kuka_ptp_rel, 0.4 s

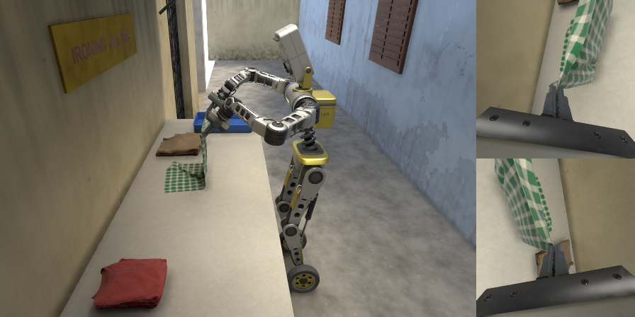R joints 102 40 -95 108 -118 66 -18, 550 -107 323, 66 16 -73, 74 1 67, 2. L joints 88 54 -78 112 -119 71 -31, 544 190 322, 66 -14 -73, -74 -1 -67, 2. Torso joints 472. Base. Camera 437 1657 923, -3 -89 -45, -100 4 -1

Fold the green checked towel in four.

R: PTP_REL {A1 2.00, A2 -3.23, A3 2.15, A4 -10.41, A5 -2.51, A6 -5.05, A7 -6.27}
R: GRIP(5.0)
L: PTP_REL {A1 2.80, A2 -4.79, A3 2.49, A4 -10.93, A5 -2.27, A6 -5.29, A7 -6.70}
L: GRIP(0.0)
